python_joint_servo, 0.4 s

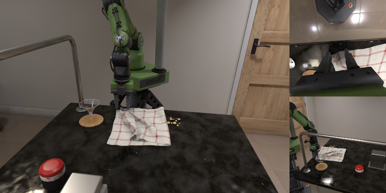R joints -33 46 27 111 22 25 -9, 281 291 920, 1 -1 -100, -79 62 -1, 42. Torso joints 278. Camera 683 976 1340, -55 -72 -42, -79 61 1
arm.servo_j([-0.574, 0.811, 0.468, 1.929, 0.377, 0.430, -0.159])
arm.gripper.move(0.042)
torso.move(0.278)

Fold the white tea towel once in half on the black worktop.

arm.servo_j([-0.567, 0.753, 0.478, 1.927, 0.374, 0.490, -0.159])
